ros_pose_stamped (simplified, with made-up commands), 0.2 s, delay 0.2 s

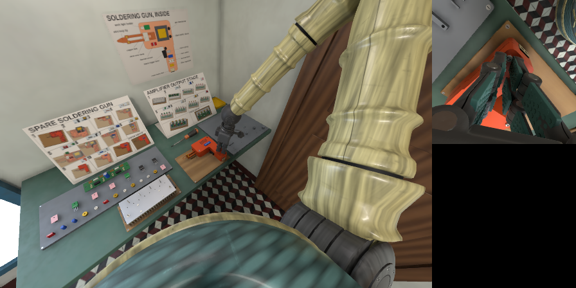R 562 -290 873, 10 11 -99, -68 73 1, 8. Base. Head -27 47. Camera 122 -37 1454, 61 -30 -73, -45 -89 0
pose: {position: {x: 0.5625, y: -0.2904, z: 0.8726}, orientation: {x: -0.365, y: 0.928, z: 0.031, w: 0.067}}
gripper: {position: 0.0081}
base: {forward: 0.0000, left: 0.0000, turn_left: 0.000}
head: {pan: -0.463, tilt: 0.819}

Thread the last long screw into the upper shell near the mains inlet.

pose: {position: {x: 0.5637, y: -0.2978, z: 0.8713}, orientation: {x: -0.091, y: 0.993, z: 0.008, w: 0.069}}
gripper: {position: 0.0003}
head: {pan: -0.460, tilt: 0.818}
